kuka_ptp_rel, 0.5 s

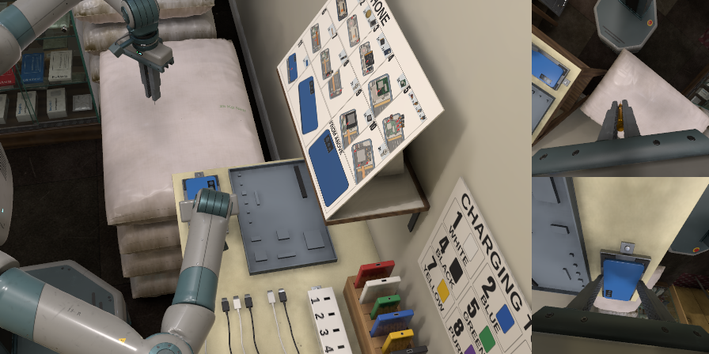R joints 75 38 -83 111 -90 59 -21, 559 -18 30, 1 57 -82, -100 1 0, 78. L joints 85 58 -69 127 98 -104 -65, 471 292 143, 0 0 -100, -71 71 -1, 10. Torso joints 631. Base. Camera 474 -846 1219, 17 59 -79, 98 -21 5

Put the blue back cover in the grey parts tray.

R: PTP_REL {A1 0.42, A2 -0.44, A3 0.46, A4 -1.56, A5 1.21, A6 0.62, A7 -1.24}
R: GRIP(68.4)
L: PTP_REL {A1 -0.08, A2 -0.12, A3 -0.07, A4 -0.32, A5 -0.11, A6 0.00, A7 -0.21}
L: GRIP(0.0)
SET_base({forward -0.4, left 0.0, turn_left 0.01})
